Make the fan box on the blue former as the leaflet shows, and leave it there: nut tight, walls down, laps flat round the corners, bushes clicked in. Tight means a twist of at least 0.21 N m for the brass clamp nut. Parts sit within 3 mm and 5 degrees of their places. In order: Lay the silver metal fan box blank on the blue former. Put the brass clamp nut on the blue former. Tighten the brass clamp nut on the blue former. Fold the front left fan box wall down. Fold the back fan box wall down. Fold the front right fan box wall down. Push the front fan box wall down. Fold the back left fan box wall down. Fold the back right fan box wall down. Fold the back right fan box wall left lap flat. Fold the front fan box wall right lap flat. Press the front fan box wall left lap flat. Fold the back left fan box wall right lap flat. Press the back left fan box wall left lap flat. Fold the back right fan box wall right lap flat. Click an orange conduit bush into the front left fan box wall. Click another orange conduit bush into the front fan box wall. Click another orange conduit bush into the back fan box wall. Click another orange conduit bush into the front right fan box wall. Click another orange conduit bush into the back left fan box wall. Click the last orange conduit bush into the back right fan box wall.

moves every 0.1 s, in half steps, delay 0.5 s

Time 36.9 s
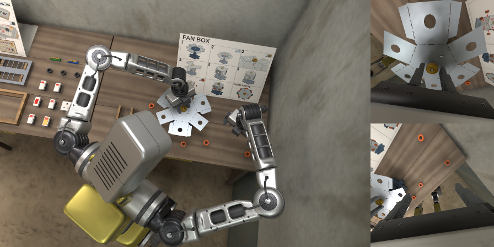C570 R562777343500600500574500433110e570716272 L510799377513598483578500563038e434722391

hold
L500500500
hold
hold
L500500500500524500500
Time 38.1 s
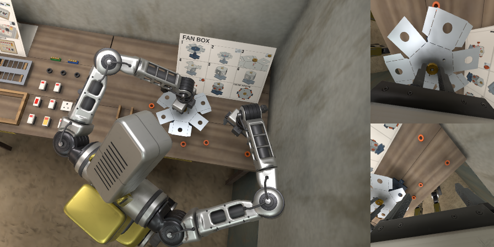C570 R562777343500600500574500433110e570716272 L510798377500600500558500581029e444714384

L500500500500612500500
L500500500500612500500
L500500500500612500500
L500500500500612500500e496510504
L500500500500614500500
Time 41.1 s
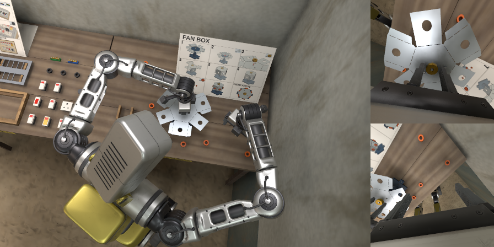C570 R562777343500600500574500433110e570716272 L510799377500600500497500600038e440733392

L501500499500388500500
L499500499500390500500
L500500500500390500500
L500500500499388499500e500484497
L500500500499388499500
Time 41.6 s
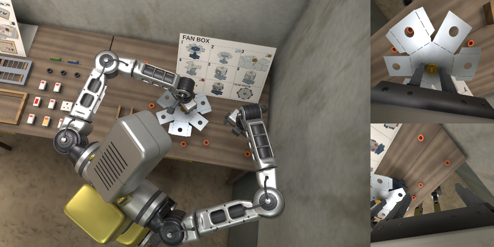C570 R562777343500600500574500433110e570716272 L509799377500600500432500573038e440732391

L500498500500390500500
L500500500500390500500
L500500500500390500500
L500500500500390500500
L500500500500388500500
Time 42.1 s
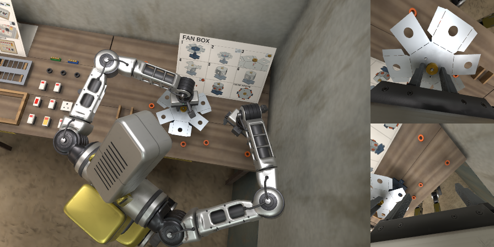C570 R562777343500600500574500433110e570716272 L510799377500600500402500479038e440729391

L500500500500388500500e503484495
L500500500500390500500
L500500500500390500500
L500500500500390500500
L500500500500388500500
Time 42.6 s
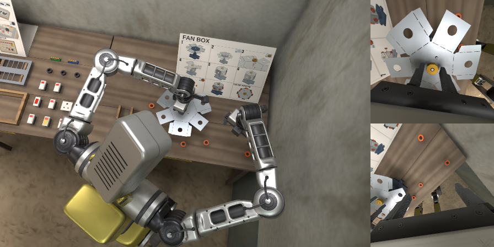C570 R562777343500600500574500433110e570716272 L510799377500600500466500406038e441727390

L500500500500388500500e506480492
L500500500500390500500
L500498500500390500500
L500500500500390500500
L501500499500390500500
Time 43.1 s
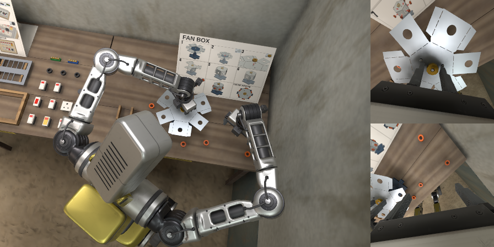C570 R562777343500600500574500433110e570716272 L510799377500600500563500422038e441723389

L500500500500388500500e508478488
L500498500499392499500
L500500500500412500500
L500500500500436500500
L500500500500466500500
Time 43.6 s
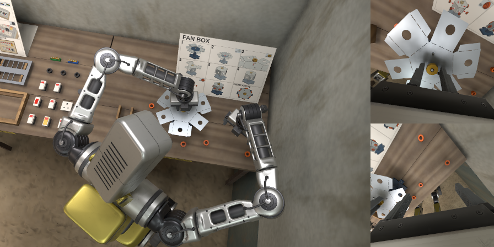C570 R562777343500600500574500433110e570716272 L510799377500600500599500513038e443718387

hold
hold
L500500500500500500482
hold
hold
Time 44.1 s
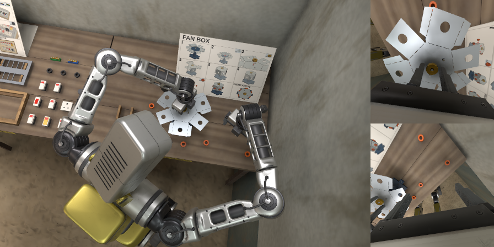C570 R562777343500600500574500433110e570716272 L510799377500600500555500584038e444714384

hold
hold
hold
L500500500500522500500
L500500500500550500500
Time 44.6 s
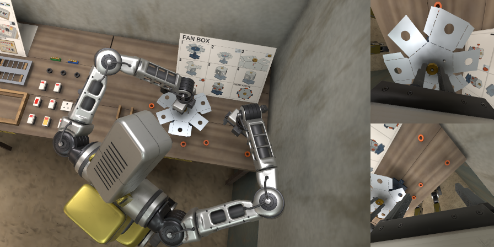C570 R562777343500600500574500433110e570716272 L510799377500600500550500586029e444714384

L500500500500578500500
L500500500500598500500
L500500500500608500500
L500500500500610500500
L500500500500612500500
L500500500500612500500e497512505
L500500500500610500500
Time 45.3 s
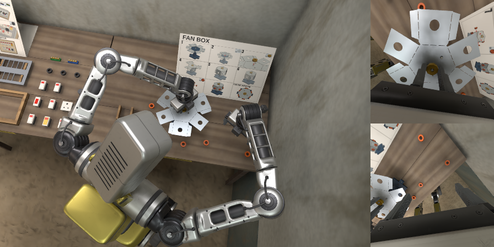C570 R562777343500600500574500433110e570716272 L510799377500600500582500558029e444715385

L500500500500610500500
L500500500500612500500
L500500500500612500500
L499500501500610500500
L499500501501610499500
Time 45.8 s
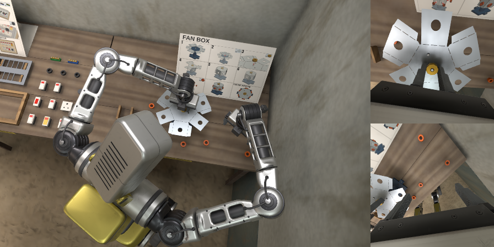C570 R562777343500600500574500433110e570716272 L510799377500600500592500461029e442721388

L499500501501610499500e497506503
L499500501500612500500
L499500501501612501500
L499500501503610500500
L499500501500610500500
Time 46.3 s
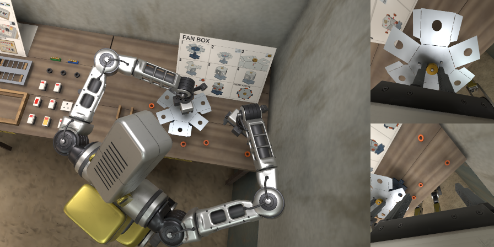C570 R562777343500600500574500433110e570716272 L510799377500600500514500401029e441725390

L499500501500612500500
L499498501501612499500e499504501
L499498501501610499500
L499498501501610499500
L499498501501612499500
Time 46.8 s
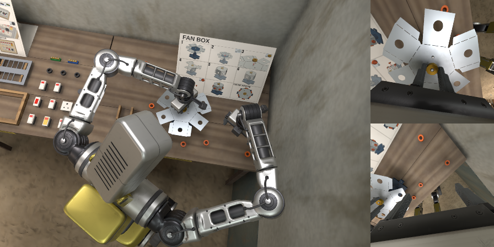C570 R562777343500600500574500433110e570716272 L510799377500600500423500436029e440728391

L499498501500612500500
L499498501500610500500
L500498500500610500500e499504501
L500498500500608500500
L500498500500588500500
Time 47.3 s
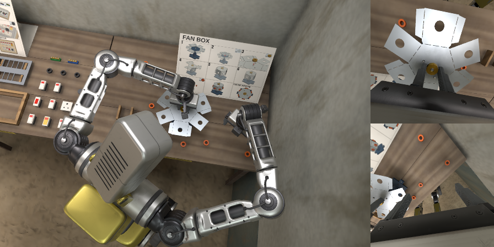C570 R562777343500600500574500433110e570716272 L510799377500600500405500533029e440731391

L500498500500564500515
L500500500500536500509
L500500500500508500500
L500502500500478500500
L500502500500452500500e501494499
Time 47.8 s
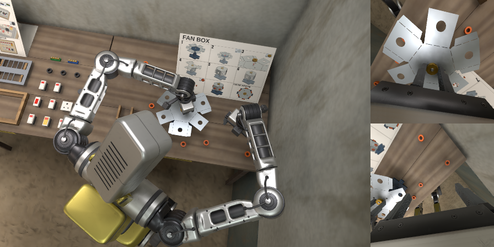C570 R562777343500600500574500433110e570716272 L510799377500600500476500597029e440733392

L500500500500424500500
L500500500500402500500
L500500500500392500500
L500500500500390500500e499488499
L500500500500388500500
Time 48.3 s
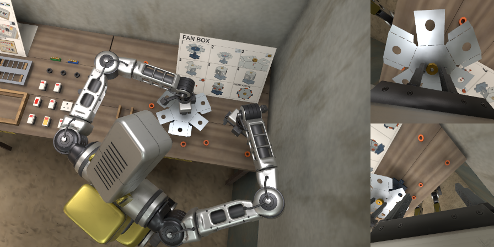C570 R562777343500600500574500433110e570716272 L510799377500600500486500599038e440734392

L501500499500388500500
L500500500500390500500
L500500500500390500500e500486497
L500500500500390500500
L500498500500390500500
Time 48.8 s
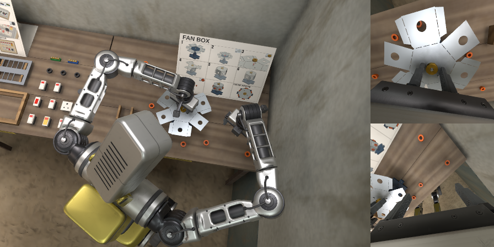C570 R562777343500600500574500432110e570716272 L509799377500600500413500549038e440732391

L500500500500388500500
L500500500501388499500
L500500500501390499500
L500500500500390500500e502484496
L500500500500388500500
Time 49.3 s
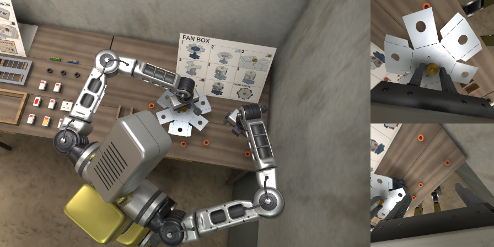C570 R562777343500600500574500433110e570716272 L510799377500600500413500451038e441729391

L500500500500388500500
L500500500500390500500
L500500500500390500500e505482493
L500500500500390500500
L500498500500390500500
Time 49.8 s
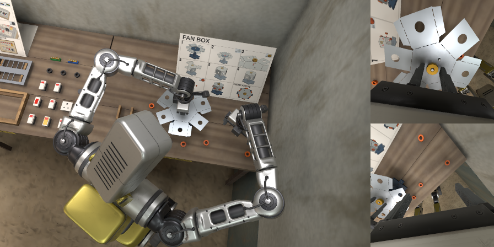C570 R562777343500600500574500433110e570716272 L510799377500600500497500400038e441726390

L500500500500388500500
L500500500500388500500
L500500500500390500500
L500500500500390500500e506478489
L500500500500390500500
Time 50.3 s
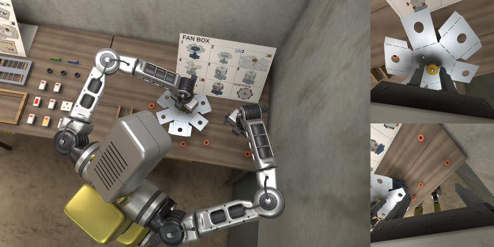C570 R562777343500600500574500433110e570716272 L509799377500600500583500445038e442722389

L500500500500392500500
L500500500500412500500
L500500500500436500500
L500498500500466500500
L500500500500488500500
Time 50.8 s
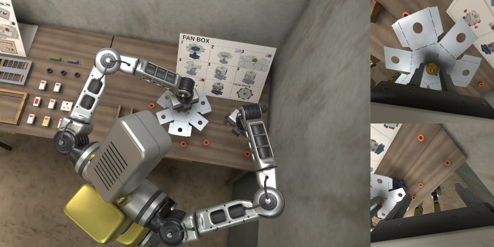C570 R562777343500600500574500433110e570716272 L510799377500600500590500543038e443718387

hold
L500500500500500500482
hold
hold
L500500500
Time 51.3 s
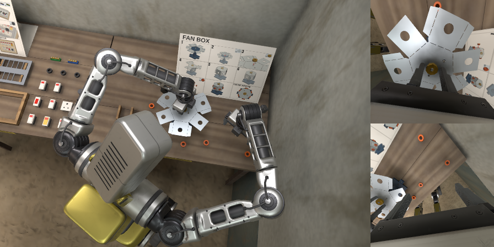C570 R562777343500600500574500433110e570716272 L510799377500600500550500586038e444714385

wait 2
L500500500500524500500
L500500500500550500500
L500500500500578500500
L500500500500598500500
L500500500500608500500
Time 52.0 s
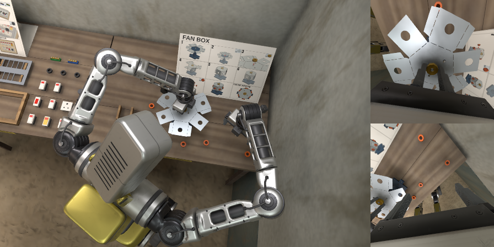C570 R562777343500600500574500433110e570716272 L510799377500600500550500587029e444714385

L500500500500610500500
L500500500500612500500
L500500500500612500500e497512505
L500500500500610500500
L500500500500610500500
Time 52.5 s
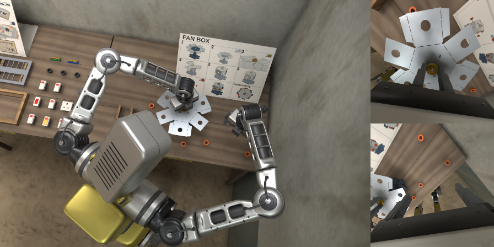C570 R562777343500600500574500433110e570716272 L510799377500600500591500540029e443717386

L500500500500612500500
L500500500500612500500
L499500501500610500500
L499498501500610500500
L499498501500612500500e497506503
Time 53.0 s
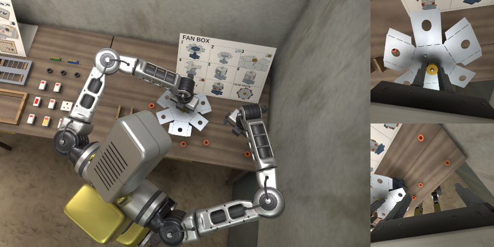C570 R562777343500600500574500433110e570716272 L510799377500600500582500443029e442722388

L499498501500612500500
L499498501500610500500
L499498501500610500500
L499498501500610500500
L499498501500612500500
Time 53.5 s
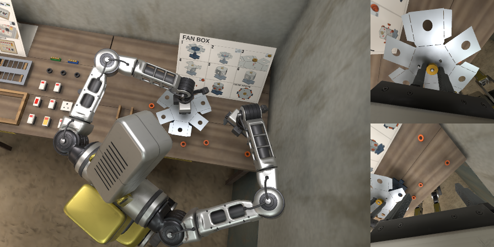C570 R562777343500600500574500432110e570716272 L510799377500600500494500400029e441727390

L499498501500612500500e499504501
L499498501500610500500
L499498501500610500500
L499498501500612500500
L499498501500612500500
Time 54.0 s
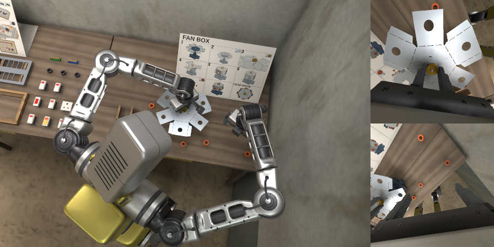C570 R562777343500600500574500433110e570716272 L510799377500600500412500453029e440729391

L499498501501610499500
L499498501500610500500e500500500
L500498500500608500500
L500498500500588500500
L500498500500564500514
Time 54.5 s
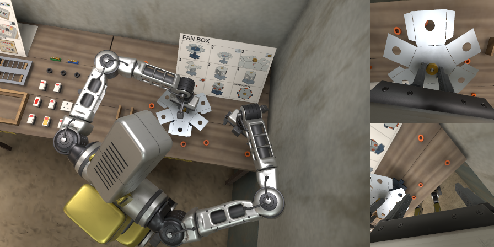C570 R562777343500600500574500433110e570716272 L510799377500600500414500551029e440732391

L500498500500536500509
L500500500500508500500
L500502500500478500500
L500502500500452500500
L500500500500424500500
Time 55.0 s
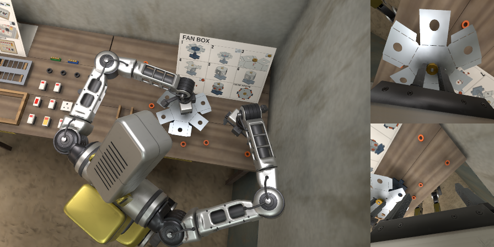C570 R562777343500600500574500433110e570716272 L510799377500600500487500599029e440733392

L500500500500402500500
L500500500500392500500e503488497
L500500500500390500500
L500500500500388500500
L500500500500388500500
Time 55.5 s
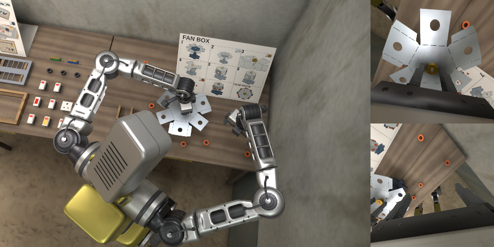C570 R562777343500600500574500433110e570716272 L510799377500600500474500596038e440734392

L500500500500390500500
L500500500500390500500e500486497
L500500500500390500500
L501500499500388500500
L500500500500388500500
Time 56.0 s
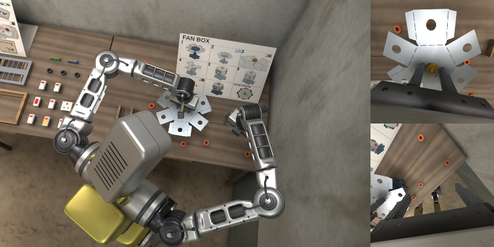C570 R562777343500600500574500433110e570716272 L510799377500600500405500530038e440732391

L500500500500390500500
L500500500501390499500e500484497
L500500500501388499500
L500498500500388500500
L500500500500390500500
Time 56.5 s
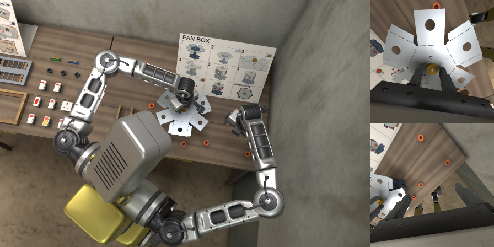C570 R562777343500600500574500433110e570716272 L510799377500600500425500434038e441729391

L500500500500390500500
L500500500500390500500e500482494
L500500500500390500500
L500500500500390500500
L500500500500388500500
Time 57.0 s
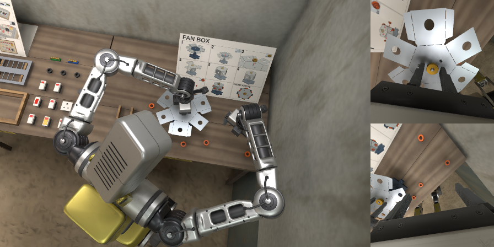C570 R562777343500600500574500433110e570716272 L510799377500600500517500402038e441726390

L500500500500388500500
L500500500500390500500e505478490
L500500500500390500500
L500498500500390500500
L500500500500392500500
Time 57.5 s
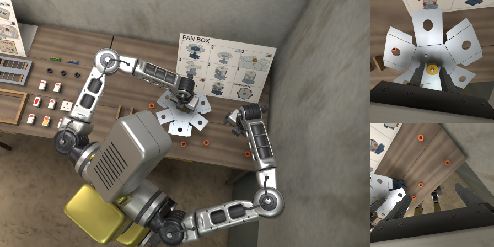C570 R562777343500600500574500433110e570716272 L509799377500600500593500463038e442722389

L500500500500412500500
L501500499500436500500
L500500500500466500500
L500500500500488500500
hold
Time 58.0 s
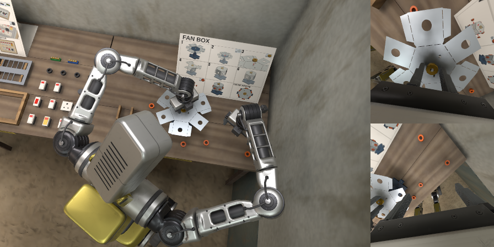C570 R562777343500600500574500432110e570716272 L510799377500600500580500560038e443718386

L500500500500500500482
hold
hold
hold
hold
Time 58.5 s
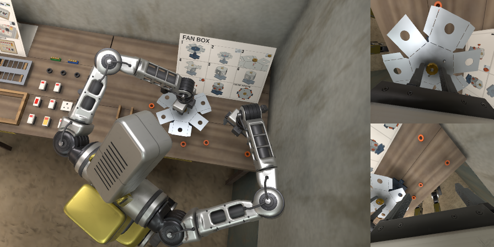C570 R562777343500600500574500433110e570716272 L510799377500600500550500587038e444715385

hold
L500500500500524500500
L500500500500550500500
L500500500500578500500
L500500500500598500500
L500500500500608500500
L500500500500610500500
L500500500500612500500
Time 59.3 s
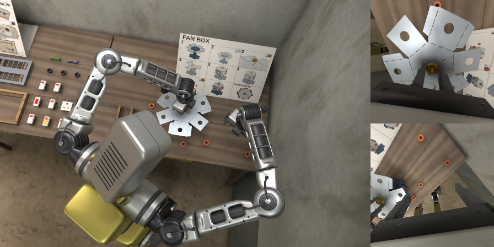C570 R562777343500600500574500433110e570716272 L510799377500600500555500583029e444716385

L500498500500612500500e497512505
L500498500500610500500
L500498500500610500500
L500498500500612500500
L500498500500612500500
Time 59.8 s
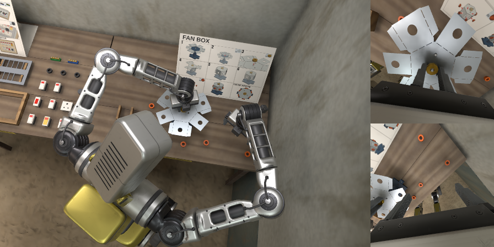C570 R562777343500600500574500433110e570716272 L510799377500600500599500511029e442721388

L500498500500610500500e497508503
L499498501500610500500
L499498501500612500500
L499498501500612500500
L499498501500610500500
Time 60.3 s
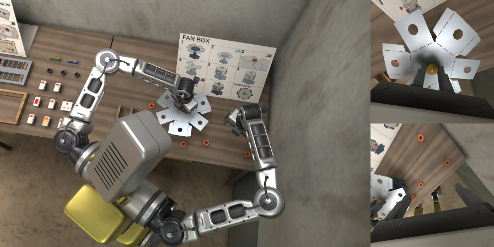C570 R562777343500600500574500433110e570716272 L510799377500600500561500421029e441725389

L499498501500610500500
L499498501500610500500e499502501
L499498501500612500500
L499498501500612500500
L499498501500610500500
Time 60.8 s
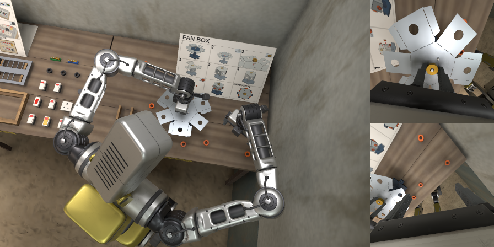C570 R562777343500600500574500432110e570716272 L510800377500600500464500407029e441728391

L499498501500610500500
L499498501500612500500
L499498501500612500500
L499498501500610500500e500500500
L500498500500610500500
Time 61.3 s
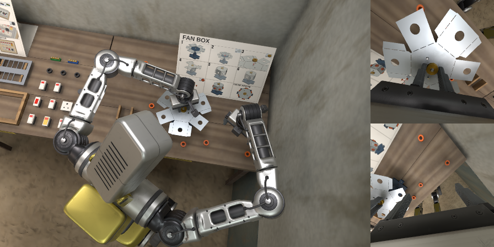C570 R562777343500600500574500433110e570716272 L510800377500600500402500483029e440730391

L500498500500608500500
L500498500500588500500
L499498501500564500515
L499498501500536500509
L500500500500508500500
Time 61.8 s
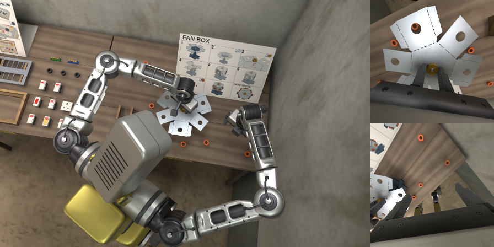C570 R562777343500600500574500433110e570716272 L510800377500600500434500575029e440733392

L501502499500478500500
L500502500500454500500
L500500500500426500500
L500500500500404500500e499488499
L500500500500394500500
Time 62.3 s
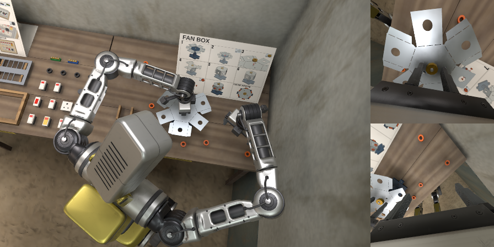C570 R562777343500600500574500433110e570716272 L509799377500600500497500600038e440734392

L499500499500392500500
L500500500500392500500
L500500500500392500500
L501500499500392500500
L501500499500392500500e500484497
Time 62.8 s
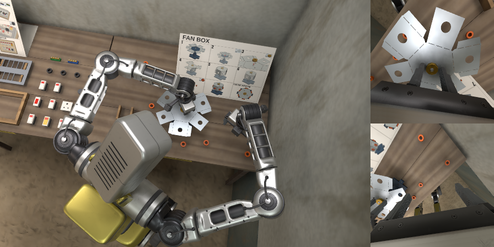C570 R562777343500600500574500433110e570716272 L510800377500600500449500586038e440733392

L500500500500392500500
L500500500500392500500
L499500501500392500500
L500500500501392499500
L500500500500392500500
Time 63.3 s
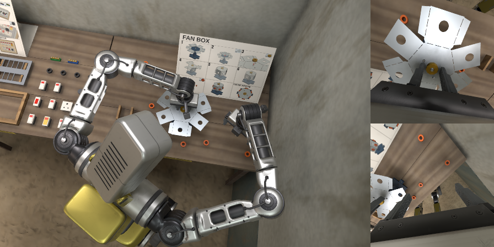C570 R562777343500600500574500433110e570716272 L510800377500600500400500504038e440732391

L500500500500392500500
L500500500500392500500e502484496
L500500500500392500500
L500498500500392500500
L500498500500392500500
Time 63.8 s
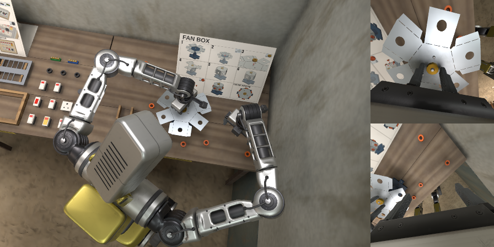C570 R562777343500600500574500433110e570716272 L510800377500600500443500418038e441729391

L500500500500392500500
L500502500500392500500
L500500500500392500500e505482493
L500500500500392500500
L501500499500392500500
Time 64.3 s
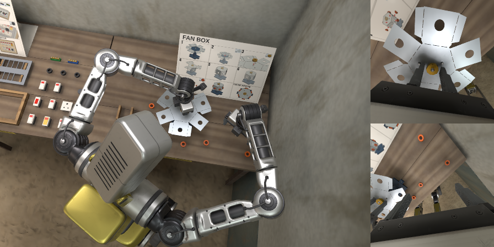C570 R562777343500600500574500433110e570716272 L510800377500600500538500407038e441726390

L500500500500396500500
L500498500500414500500
L499500499500438500500
L500500500500466500500
L500500500
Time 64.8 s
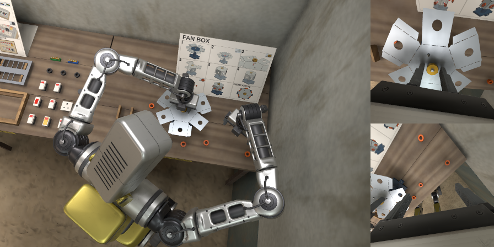C570 R562777343500600500574500433110e570716272 L510800377500600500598500482038e442722388

hold
L500500500500500500482
hold
hold
hold
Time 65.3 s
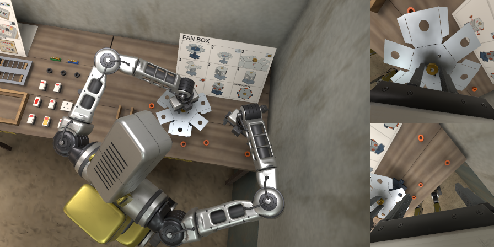C570 R562777343500600500574500433110e570716272 L510800377500600500588500548038e443719387

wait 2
L500500500500524500500
L500500500500552500500
L500500500500580500500e500508503
L500500500500600500500
L500500500500610500500
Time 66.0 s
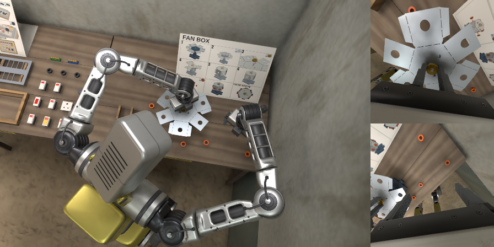C570 R562777343500600500574500433110e570716272 L510800377500600500587500548029e443719387

L500500500500612500500
L500500500500612500500
L500500500500612500500
L500500500500612500500
L500500500500612500500e497506503
